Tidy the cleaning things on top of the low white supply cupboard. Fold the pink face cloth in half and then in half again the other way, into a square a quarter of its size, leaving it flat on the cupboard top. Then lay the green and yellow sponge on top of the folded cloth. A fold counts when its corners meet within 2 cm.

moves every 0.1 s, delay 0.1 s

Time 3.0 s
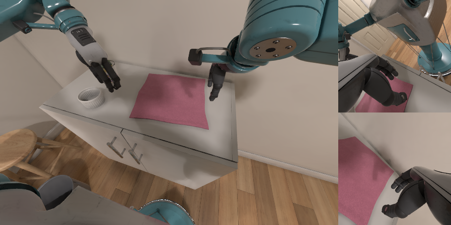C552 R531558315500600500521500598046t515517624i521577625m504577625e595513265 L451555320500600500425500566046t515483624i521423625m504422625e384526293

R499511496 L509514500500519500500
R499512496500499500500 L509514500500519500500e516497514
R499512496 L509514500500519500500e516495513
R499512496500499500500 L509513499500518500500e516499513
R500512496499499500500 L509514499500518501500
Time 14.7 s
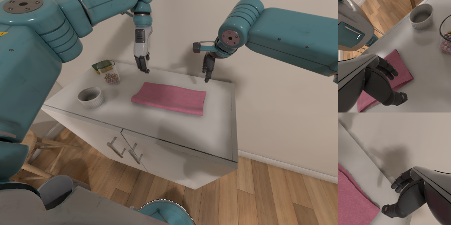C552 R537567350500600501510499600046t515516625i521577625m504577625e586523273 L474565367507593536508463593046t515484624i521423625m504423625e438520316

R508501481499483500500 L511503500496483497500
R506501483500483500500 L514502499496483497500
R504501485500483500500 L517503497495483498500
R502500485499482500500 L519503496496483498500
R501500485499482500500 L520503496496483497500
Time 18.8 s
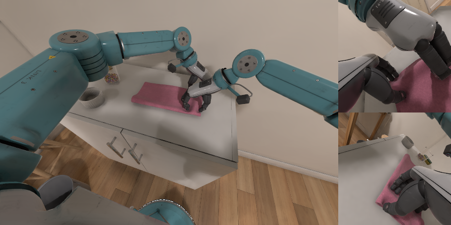C552 R523586322500600501403499526034t515522625i521571625m504571625e597543267 L530586345500600500403500525036t515478624i521428625m504427625e447533318

R497501501t500505500i500495500m500495500 L496502501t500496500i500504500m500504500
R497501501t500505500i500495500m500495500 L496501501t500495500i500504500m500504500
R497501501t500506500i500495500m500495500 L497501501t500496500i500504500m500504500
R497501501t500505500i500495500m500495500 L497501501t500496500i500504500m500504500
R498501501t500506500i500495500m500495500 L496501501t500496500i500504500m500504501
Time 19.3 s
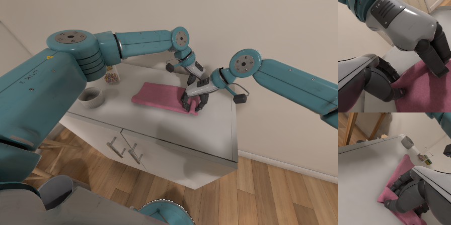C552 R522586323500600500403500526019t515530625i521564625m504564625e595543268 L529586345500600500403500525024t515472624i521434625m504434625e445533318

R498501501t500506500i500495500m500495500 L496502501t500496500i500505500m500504501
R497502501t500506499i500495500m500495500 L497502501t500496500i500505500m500505500
R497502501t500507499i500494500m500494500 L497501502t500496500i500505500m500506500
R497502501t500503499i500494500m500494500 L496501502t500496500i500505500m500505500
R497501501i500493499m500494499 L496502501t500495500i500506500m500505500
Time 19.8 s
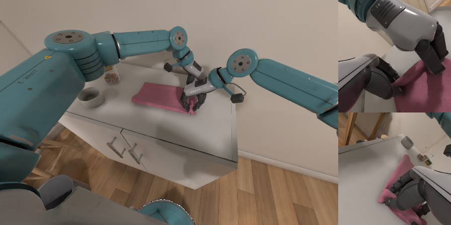C552 R520586323500600501403500526009t515533625i521557626m504557626e594543269 L527586345500600500403500525011t515467625i521440626m504441626e444533318

R497502501i500493499m500493499 L497502501t500495500i500506500m500506500
Ri500493499m500494499 L498502501t500493499i500507499m500506499
Ri500494499m500494500 Lt500497499i500509499m500507499e500497500
Rt501512497m500497498 Lt500491498i499507498m500504498
R500501500t502525493i498488495m500493496 L499501501t502478493i498514494m501508496
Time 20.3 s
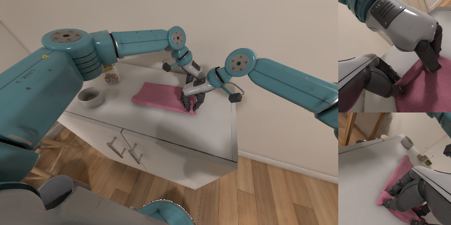C552 R519586323500600501403500526008t515529626i521551626m504552627e593543269 L526586346500600500403500525007t515467626i522445627m504445627e443532318

R500497500t503536486i498481491m501490494 L499497501t503466486i498520490m501511494
R499492500t504538484i498478489m501488494 L498492501t504464484i498523489m501512494
R498487500 L498487501t504465484
R498483500 L498483501
R498482500t504537484 L498482501
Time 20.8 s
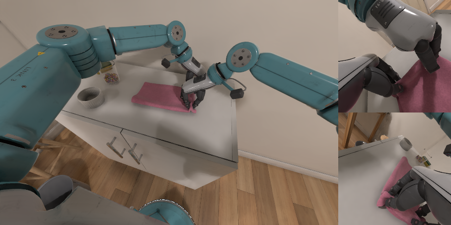C552 R518582323500600500403500526004t515532626i521551626m503551626e593541270 L525582346500600500403500525004t515465625i522446626m505445626e442531318

R498483500i498477489m502488494e498488502 L498483501
R499489500 L499489501
hold
R500500500t504538483
Rm503488493
hold
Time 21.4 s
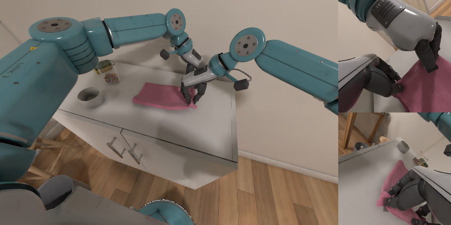C552 R518576323500600500403500526003t515532626i521550626m502550626e592537270 L525576346500600500403500525004t516465625i522446626m505445626e442527317

R499499500 L498498501
R489488503501500501500m503488494 L488488503
R476475506503500502500 L476476506
R469470507504500502500 L469470508e480485498
R467471507505500502500 L468471509e479484496
R464480507505500503500 L467479510
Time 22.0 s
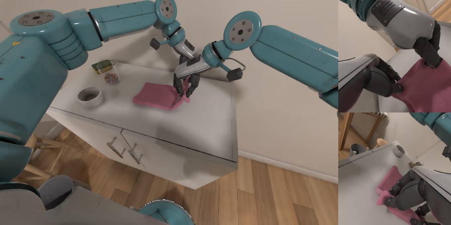C552 R510568326498600504403497525003t516532626i521550626m509550626e586533273 L516568348500600500403500525004t516465625i522446626m505446626e436524317

R460489508505500503500 L465489510
R462496508504500503500e475496508 L468496509
R468498506504500503500 L473498507
R481499503 L484499504
hold
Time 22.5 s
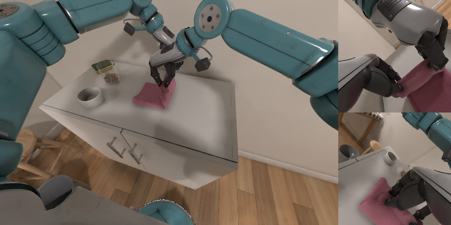C552 R491561330493599512404490525003t516532626i521550626m508550626e573530278 L500561352500600500403500525004t516465625i522446626m505446626e424522315

hold
hold
R499501499
L500500501
R497503500501499501500 L497503502
R491509501502499501500 L491509503
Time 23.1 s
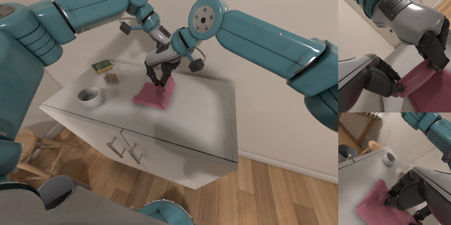C552 R489561331492599513404489525003t516532626i521550626m508550626e572530279 L498561353500600500403500525004t516465625i522446626m505446626e423522315

R486514501503499501500 L487514504
R485515502503500502500 L485515504
R486516502502500502500e493506502 L486516504e491505498
R487516502e491500502 L487517504
R488517502e490500502 L488518504
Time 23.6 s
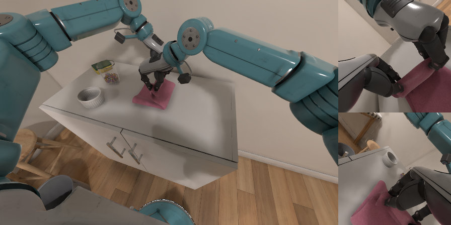C552 R482569333490598517404486524003t516532626i521550626m508551626e568533280 L491569355500600500403500525004t516465625i522446626m505446626e419525315

R488518502e490504502 L489519504
R489519502 L490519503
R490519501 L490519503
R492516500 L492516502
R495509500 L497509502
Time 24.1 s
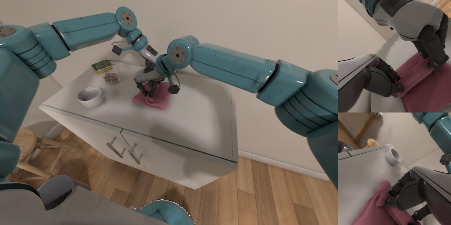C552 R476578334490598517404486524003t516532626i521551626m508551626e563536280 L485578356500600500403500525004t516465625i522446626m505446626e415530314

hold
hold
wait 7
R500501499t503533486i498482491m496491494 L500501501t502473488i498516493m500506496
R500502499t500512495i500501499m496506499 L500502501t500500499i499491501m499485501
R499502499t500491499i500518501m499519500 L499503501t499530501i500466501m499467501
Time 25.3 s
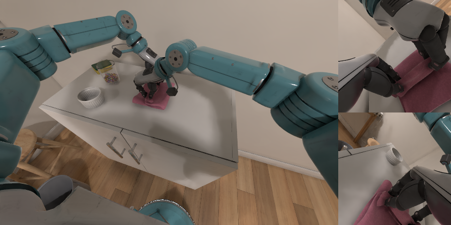C552 R476579334490598517404486524004t516532626i521551626m507551627e562537281 L485580356500600500403500525004t516465625i523446626m505445626e414531314

R498502500t500483499i500526500m500522499 L498502501t499540499i498460499m500465500
R495502501501500502500t500480499i499522498m500519498 L495502501t499539498i498468498m500476499
R492501503501500504500t500489500i500511498m499511499 L491502502t500518497m500485498
R488500504501500505500t500497500m500504500 L487501503t500504499
R484499504502500505500i500500501 L483500504m500496499
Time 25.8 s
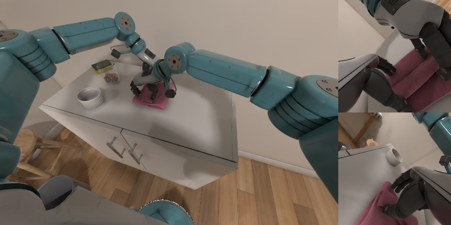C552 R473580334487598518404483523047t515515624i521578625m504577625e561539281 L483581357500600500403500525086t515506624i521403626m504406626e413531313

R482499504502500505500 L481500504
R481499505501500505500i500499500 L480500505e492498496
R481498505501500505500 L481500505e493497497
R483497504502500506500 L482498505
R487493503502500506500 L486495504
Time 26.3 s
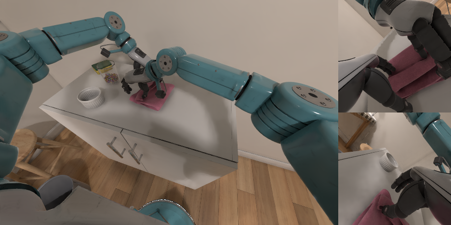C552 R464579337478595520406474523047t515516624i521577625m504578625e554542281 L473581360500600500403500525087t515504624i521402626m504402625e409531312

R490486503501500505500e495492500 L490488503
R494477501501500503500e497481501 L494479501
R499470500e500478501 L498472500
R504467499e505480500 L504468499
R508469499e508478500 L505469499500498500500
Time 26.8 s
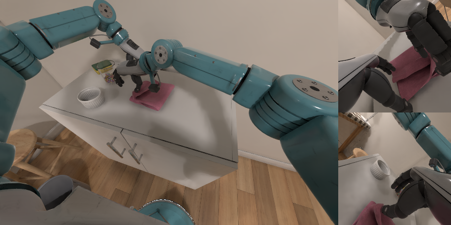C552 R459570338471593522408467522046t515516624i521577625m504578625e552537281 L468572361500600500403500525087t515504624i521402626m504402625e408528311

R514477498e514479499 L498476503499492499500
R519486497499500499500 L490483507499485498500
R522490497 L486487509499482498500
R522491497499500499500 L485488509498481498500
R523491497 L485488509498481498500
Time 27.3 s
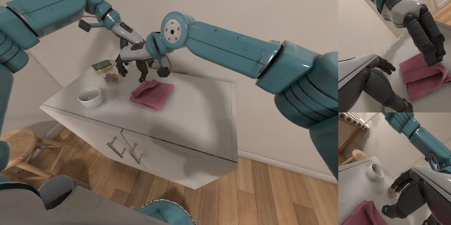C552 R467559337472594522408467523046t515516624i521577625m504578625e560529281 L465560363502600499400502507087t515504624i521402626m504402625e405524309

R522491497499500499500 L485488509499481498500
R520493497498500498500 L484490509499481498500
R517495498 L484493509499482498500
R514496498499499499500e510495498 L484496509499482498500
R512498498499499499500 L484498509499481498500e486497489
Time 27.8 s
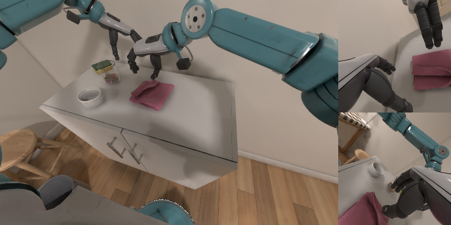C552 R478555335474595520407470523046t515516624i521577625m504578625e569527279 L457555368507600498404506471087t515504624i521402626m504402625e397523304

R510499499499500499500 L484499509499481498500
R510500499499500499500 L484499509499481498500
R510500499499500499500 L484500509499481498500
R510500499499500498500 L483500510499482498500
R510500498 L484500509499482498500
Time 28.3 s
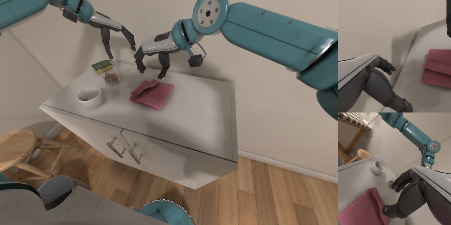C552 R484554334476595518407472523046t515516624i521577625m504578625e573525278 L449554373511599499421508439087t515504624i521402626m504402625e390522299

R510500498499500499500 L484500509499481498500
R510500499 L484500509499481498500
R510500499499500499500 L484501509499482498500
R510499499 L484501510499481498500
R509497499499500499500 L483501509499481498500e495497495
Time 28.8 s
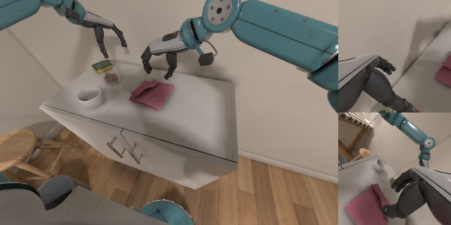C552 R490554334478596517406474524046t515516624i521577625m504578625e577525277 L440554378515599501447509416087t515504624i521402626m504402625e387522295

R509496499499499498500 L484502509499481498500e495497495
R508494499 L484502510499482498500e497499497
R508493499499500499500 L483504510499482498500e498500499
R508492499499500499500 L483503510499481498500e500499498
R507491499499500499500 L483503509499481498500e500499499
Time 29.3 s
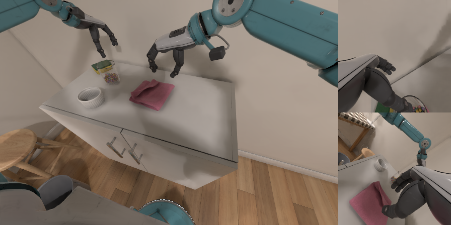C552 R494552333480597515406477523046t515516624i521577625m504578625e579524275 L431555383518598504479508402087t515504624i521402626m504402625e385522293

R508493499499500499500 L483504510499481498500e502498500
R508493500499500499500 L483504510499481498500
R507492499499500498500 L483503509499481499500
R507492499 L484504509499482499500
R507492499499500499500 L484505510499482498500
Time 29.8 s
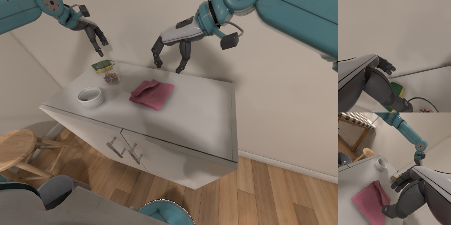C552 R499547332482597514405479524046t515516624i521577625m504578625e581521275 L422557389520598509516506401087t515504624i521402626m504402625e386521294

R508494499499500499500 L483505510499481498500
R508497499499500499500 L483507510499481498500
R508502499499500499500 L483512510499481498500
R508508499499500499500 L482517511499481498500
R507514499e507504498 L481522511499481499500
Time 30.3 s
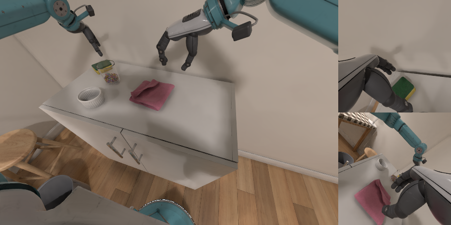C552 R503545332484598512405481524046t515516624i521577625m504578625e582520274 L413561394520597514549503413087t515504624i521402626m504402625e389521297

R507516499499500499500e506503498 L482523510499483499500
R504510500e503503499 L489515507499490499500
hold
L500500500
hold
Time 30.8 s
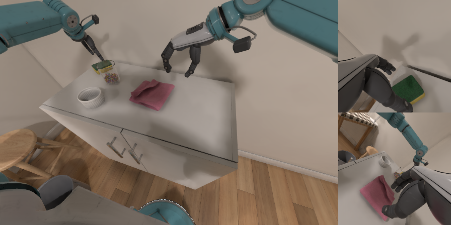C552 R505551331485598511405483524046t515516624i521577625m504578625e585522273 L406569399518597517568500426087t515504624i521402626m504402625e394523302

R499502501
R490510508503503502500
R481519515505506505500
R477524518506507507500
R476524519507508507500
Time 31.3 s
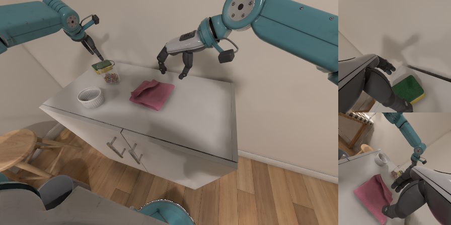C552 R500556336481597516407477528046t515516624i521577625m505578625e583525274 L406569399518597517568500426087t515504624i521402626m504402625e393523301

R476523519507508507500
R476524519507508507500e487512506
R476525519507508507500e485511506 L500500500500499500500
R477524518506507507500e483512506
R479523516505506506500 L500500500
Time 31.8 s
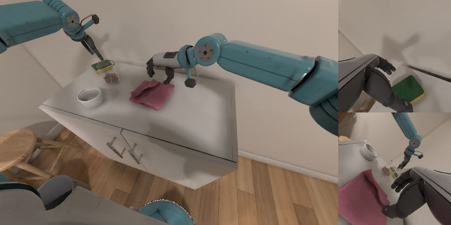C552 R487569347473591531416462538046t515516624i521577625m505578625e576533277 L406569399518597517568500427087t515504624i521402626m504402625e393523301

R483522513504505504500
R487518509503503503500
R490513507503502502500
R489507508502501503500
R486502509502500504500
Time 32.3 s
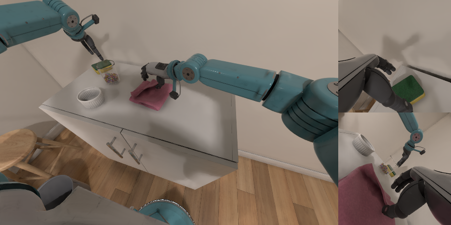C552 R479578353469587538421454540046t515516624i521577625m505578625e568539280 L406569399518597517568500427087t515504624i521402626m504402625e393523301

R485500509502499504500
R485499509502499504500
R485498509501499505500
R485498509502498505500
R485498509502498505500
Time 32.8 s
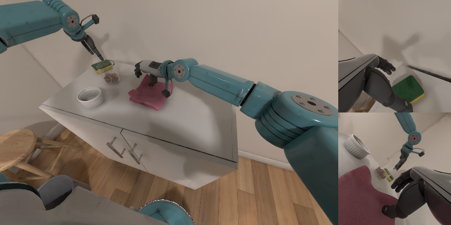C552 R470577358461583539424447538046t515516624i521577625m505578625e559546280 L406569399518597517568500427087t515504624i521402626m504402625e393523301

R485498509502499505500
R486495508501499504500e477502499
R487492507501499503500e480494499
R491487505e487490500
R495484502501500501500e497487502
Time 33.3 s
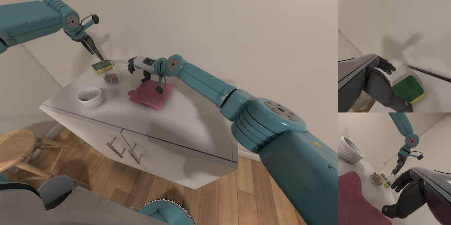C552 R463575362454579540427441534046t515516624i521577625m505578625e547550279 L406569399518597517568500427087t515504624i521402626m504402625e393523301

R498482501e501486502
R500481500e504486502
R507477494
R516473487
R527473481499499498500
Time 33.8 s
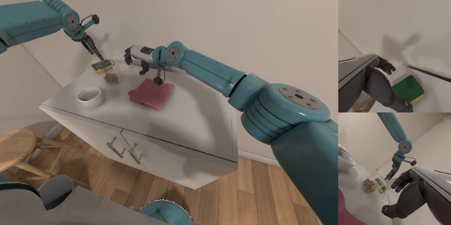C552 R464563360454579541428440534046t515516624i521577625m505578625e549542281 L406569399518597517568500427087t515504624i521402626m504402625e394523301

R533475476497497495500
R538482474495495493500
R541489474494494491500
R542493474493494490500
R542494474493494489500e533485487
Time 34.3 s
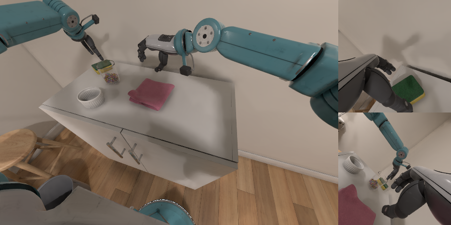C552 R483554347461586533419451533046t515516624i521577625m505578625e573528278 L406569399518597517568500427087t515504624i521402626m504402625e393523301

R542494474493494489500e530485486
R543494473493493489500e529489485
R543494473493493489500e526489485
R539495476494494490500e522491486
R524497485496496493500e512494491
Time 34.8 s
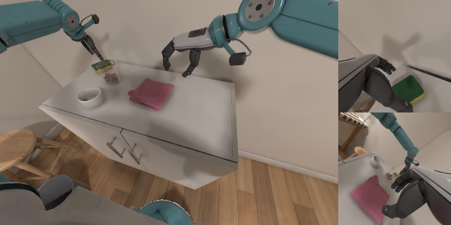C552 R506551332476595519408472528046t515516624i521577625m505578625e590521270 L406569399518597517568500427087t515504624i521402626m504402625e393523301

R509499494
hold
hold
R481508503500500501500t500503500i500498500m500498500
R462516505500501502500t500505500i500496500m500495500
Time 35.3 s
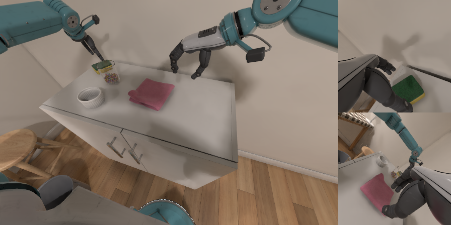C552 R510551330480597516407476527046t515516624i521577625m505577625e593520268 L406569399518597517568500427087t515504624i521402626m504402625e393523302

R454521506i500496500e471504516
R455521506501501502500t500504500i500496500m500495500e469503515
R455520506501501502500t500504500i500496500m500495500e468504513
R455520506501502502500i500496500m500495500
R456522506501502502500t500504500i500496500m500495500
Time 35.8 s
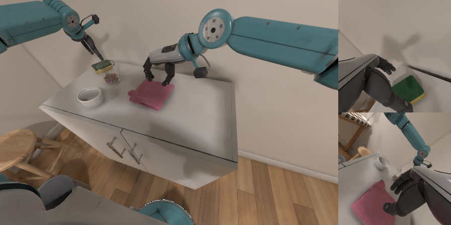C552 R486562333477596516408473528033t515522624i521571625m505570625e578522276 L406569399518597517568500427087t515504624i521402626m504402625e393523302

R458524506t500504500i500496500m500495500e465520510
R462528506501501501500t500504500i500496500m500495500e467526508
R467530507501501501500t500504500i500496500m500495500e470530505
R475527506t500504500i500496500m500495500
R481521504501500501500t500504500i500496500m500495500
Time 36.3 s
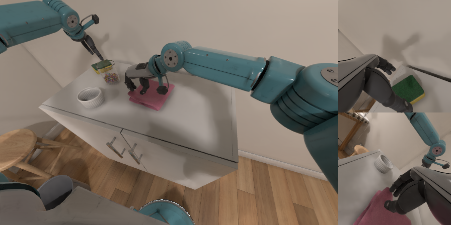C552 R465576336475595517409471530020t515528624i521564625m505562625e559533281 L406569399518597517568500427087t515504624i521402626m504402625e393523301

R487515503t500504500i500496500m500495500
R491510503t500504500i500496500m500495500
R495498502t500504500i500496500m500495500
R498486501t500505500i500495500m499495500
R501475500t500505500i500495500m499495500
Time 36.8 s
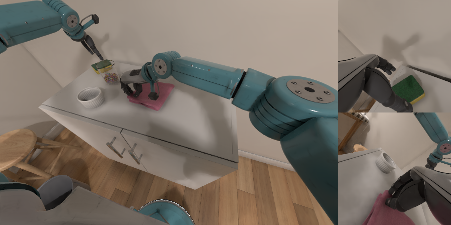C552 R460580338475595518409470529007t516534624i521558625m505554625e552539281 L406569399518597517568500427087t515504624i521402626m504402625e393523301

R504469499t500505500i500495500m500495500
R517466497t499505500i500495500m500495500
R530468494500500499500t499505500i500495500e531478497
R541474493499499499500t500505500i500494499e539481495
R546481491499499499500t501507498m500501499
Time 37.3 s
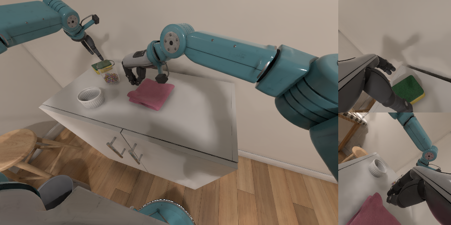C552 R469564336476595519409471529000t515540625i521552626m504548626e559530281 L406569399518597517568500427087t515504624i521402626m504402625e393523301

R548486491499499498500t500505498i500497499
R549485491499499498500
R549485490499498499500t501512496i499493497m501498498e539495486
R549486491499498499500t501511497m501498499
R549486491499499498500t501505499i499498499m501500500
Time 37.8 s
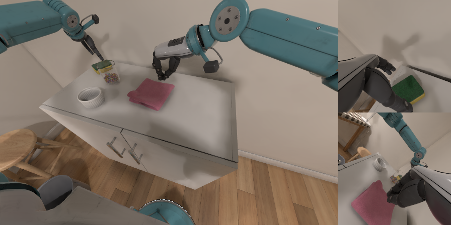C552 R495555331477596517408473528000t514541624i521549625m504549625e582525275 L406569399518597517568500427087t515504624i521402626m504402625e393523301

R545487491498499498500t501502499i500502500m500501500
R528491495t501502499
R510498499
R501501500t501504498
hold
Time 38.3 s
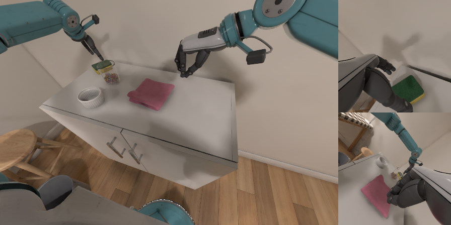C552 R510551328479596516407475527000t514540625i521549625m504550625e594525268 L406569399518597517568500427087t515504624i521402626m504402625e394523301

Ri500501500m500499500
Rt501505499 L500502500
L500514501
Ri501501500 L500528502e501508502
Rt501504499 L499531502e502507503
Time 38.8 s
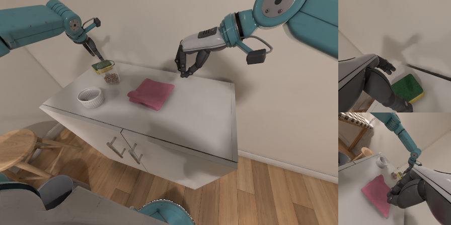C552 R510551328479596515407475527000t514540624i521549625m504549625e594525268 L406573399518597517568500427087t515504624i521402626m504402625e394524302

Rt501503499i501502500 L500526502
L500520501
Ri500502500 L499516501
L499510501
hold
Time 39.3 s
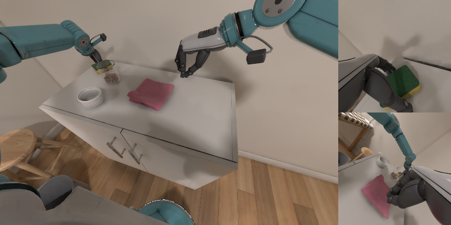C552 R510550328479597515407475527000t514540624i522549625m504549625e594525268 L405585400518597517568500427087t515504624i521402626m504402625e395527303

hold
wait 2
Lt500496500i501502500m500504500
Lt500490500i501508500m500510500
Lt500488500i500510499m500512500
Lt500489500i500510499m500512500
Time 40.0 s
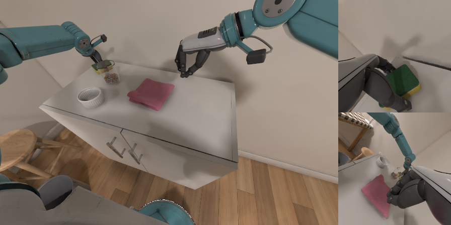C552 R510551328479597515407475527000t514540624i522549625m504549625e594525268 L406586400518597517568500427074t515497625i521408626m504409625e395528303

Lt500496500i500509500m500505500
Rt500503499 Lt500496500m500505500
hold
hold
Lt500498500m500501500
Lt500486499i500509499m500505499
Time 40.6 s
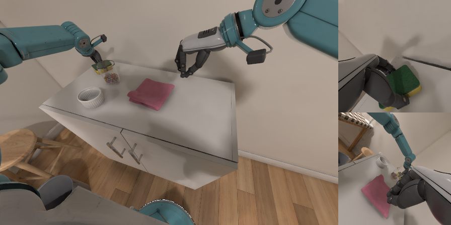C552 R510551328479597515407475527000t514540624i522549625m504549625e594525268 L405586400518597517568500427059t516491624i521418626m504418625e395528303

Lt501476497i499516498m500508499
Rt501504499 Lt501474496i499517497m500510498
Lt501482497i500513498m500509499
Lt500491498i500508499
Lt500496500i500505500m500506500
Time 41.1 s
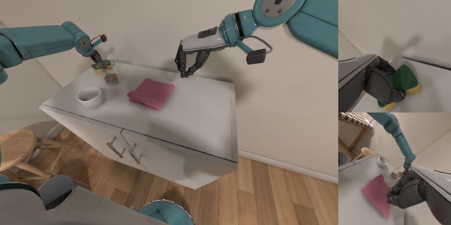C552 R510551328479597515407475527000t514540624i522549625m504549625e594525268 L405586400518597517568500427035t516476623i521428624m504425625e395528303

Lt500498500i500503500m500504500
Lt500498500i500503500
Lt500497500i500503500
Lt500497500i500503500
Rt500503499 Lt500497500i500503500
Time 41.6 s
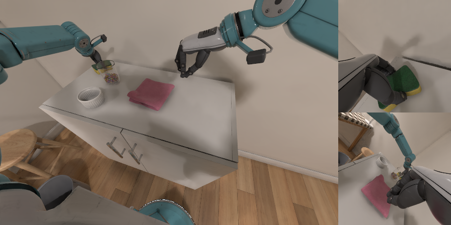C552 R510551328479597515407475527000t514540624i522549625m504549625e594525268 L405586400518597517568500427042t515483625i521427626m504426625e395528303

Li500503500m500503500
hold
L500497500t501496499i500503499
L500490500m500503499
L500481500
L500471500t500495500i500502500
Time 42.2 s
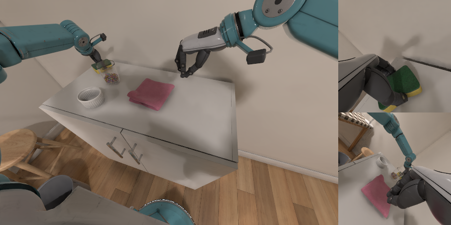C552 R510551328479597515407475527000t514540624i522549625m504549625e594525268 L406584400518597517568500427045t515486624i521426626m504426626e395527303

L500469500
L500482500
L500495500
hold
hold
